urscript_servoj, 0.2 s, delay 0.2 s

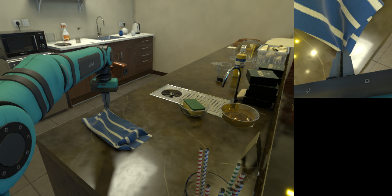R joints -33 22 73 0 85 -5, 744 450 41, 0 -1 -100, -62 79 -1, 3. Camera 286 -139 424, 71 55 -44, 61 -79 0
servoj([-0.5844, 0.3828, 1.2789, -0.0087, 1.4757, -0.0809])
rq_move(249)

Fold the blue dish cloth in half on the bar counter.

servoj([-0.5867, 0.3911, 1.2688, -0.0004, 1.4773, -0.1143])
rq_move(243)
